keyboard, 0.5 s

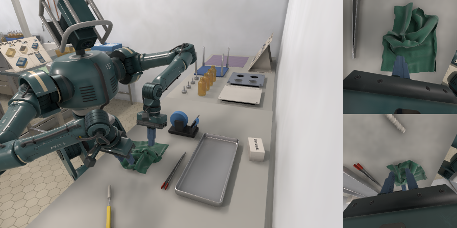R -177 485 585, 17 91 37, -91 0 41, 30. L -105 519 724, -9 97 -20, -91 0 40, 0. Base. Camera 1440, -2 48 88, 100 5 0

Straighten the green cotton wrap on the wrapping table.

R> d44 f31 w12 k7 j3 x1 L> d33 f10 w22 k1 j1
